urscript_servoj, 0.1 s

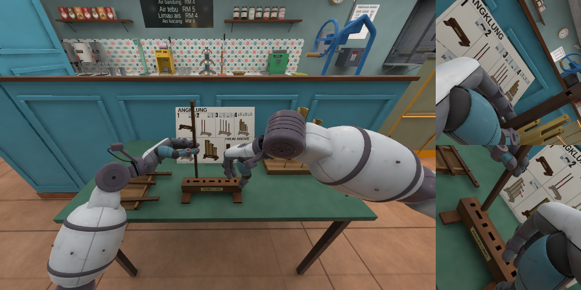R joints 102 48 -62 130 60 -79 40, 629 -63 138, 0 0 -100, 82 57 -1, 32, tips 21 32 153, 30 84 154, 6 84 154. L joints 49 21 0 123 72 -56 62, 697 87 219, 4 -100 -2, -100 -4 6, 8, tips 21 -43 153, 29 -70 155, 6 -72 154. Torso joints 288. Base. Head 0 33. Camera 265 0 517, 84 0 -55, 0 -100 0
servoj([1.7776, 0.8463, -1.0763, 2.2697, 1.0509, -1.3854, 0.7011]) # right
rq_move(187) # right
set_thumb([0.021, 0.032, 0.153]) # right
set_index([0.030, 0.084, 0.154]) # right
set_middle([0.006, 0.084, 0.154]) # right
servoj([0.8631, 0.3632, -0.0079, 2.1452, 1.2523, -0.9785, 1.0882]) # left
rq_move(238) # left
set_thumb([0.021, -0.043, 0.153]) # left
set_index([0.029, -0.070, 0.155]) # left
set_middle([0.006, -0.072, 0.154]) # left
set_torso([0.288])
set_base([0.000, 0.000, 0.0000])
set_head([0.0011, 0.5777])

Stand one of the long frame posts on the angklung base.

set_thumb([0.021, 0.031, 0.153]) # right
servoj([0.8483, 0.3419, -0.0287, 2.1420, 1.2306, -0.9568, 1.0783]) # left
rq_move(255) # left
set_thumb([0.025, -0.069, 0.143]) # left
set_index([0.029, -0.051, 0.147]) # left
set_middle([0.006, -0.064, 0.150]) # left
set_base([0.000, 0.000, -0.0001])
